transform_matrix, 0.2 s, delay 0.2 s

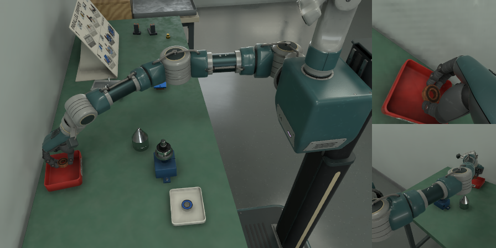R 793 -59 62, -1 0 -100, 100 0 -1, 26, tips 16 26 124, 25 66 125, 7 68 125, -10 42 56, -22 42 51. Base. Camera 474 609 821, -9 -72 -69, -99 13 -1
matrix: -0.003 1.000 -0.005 0.793 1.000 0.003 -0.003 -0.059 -0.003 -0.005 -1.000 0.062; gripper: 0.026; thumb: 0.016 0.026 0.124; index: 0.025 0.066 0.125; middle: 0.007 0.068 0.125; ring: -0.010 0.042 0.056; little: -0.022 0.042 0.051
base: 0.000 0.000 0.000

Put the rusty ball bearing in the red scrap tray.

matrix: -0.001 1.000 0.001 0.794 1.000 0.001 -0.003 -0.060 -0.003 0.001 -1.000 0.022; gripper: 0.011; thumb: 0.020 0.063 0.108; index: 0.021 0.046 0.118; middle: 0.006 0.049 0.118; ring: -0.010 0.043 0.056; little: -0.021 0.041 0.051
